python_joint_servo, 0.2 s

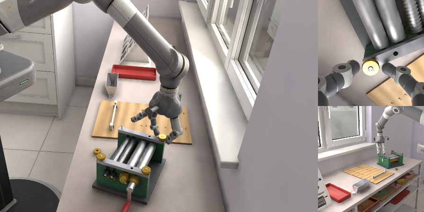R joints -56 59 -50 85 30 70 173, 633 262 147, 0 0 -100, -95 31 0, 36, tips 0 -31 176, 30 122 159, 0 29 178, -30 124 157. Torso joints 781. Base. Camera 961 -597 858, -32 78 -54, 89 44 10
arm.servo_j([-0.973, 1.037, -0.867, 1.479, 0.529, 1.220, 3.016])
arm.gripper.move(0.036)
arm.move_thumb(0.000, -0.031, 0.176)
arm.move_index(0.030, 0.122, 0.159)
arm.move_middle(0.000, 0.029, 0.178)
arm.move_ring(-0.030, 0.124, 0.157)
torso.move(0.781)
base.move(0.000, 0.000, 0.000)

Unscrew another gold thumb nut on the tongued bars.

arm.servo_j([-0.972, 1.037, -0.866, 1.478, 0.528, 1.221, 3.014])
arm.gripper.move(0.028)
arm.move_thumb(0.000, -0.027, 0.176)
arm.move_index(0.030, 0.124, 0.157)
arm.move_middle(0.000, 0.025, 0.178)
arm.move_ring(-0.030, 0.123, 0.158)
